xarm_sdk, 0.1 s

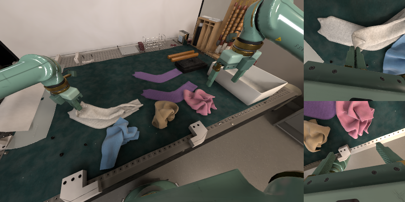R 431 -373 1027, 0 0 -100, 0 -100 0, 110. L 534 260 904, -1 1 -100, -52 -85 0, 3. Base. Camera 175 -17 1290, 63 -15 -76, -22 -97 0
right.set_servo_cartesian([431.1, -372.7, 1026.8, 180.0, 0.0, 0.1])
right.set_gripper_position(850)
left.set_servo_cartesian([533.6, 260.0, 903.8, -179.9, 0.5, -31.4])
left.set_gripper_position(24)
base.move(0.0, 0.0, 0.0)

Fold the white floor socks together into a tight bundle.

right.set_servo_cartesian([431.1, -372.8, 1026.8, 180.0, 0.0, 0.1])
left.set_servo_cartesian([536.1, 263.0, 900.5, -179.9, 0.5, -31.6])
left.set_gripper_position(0)
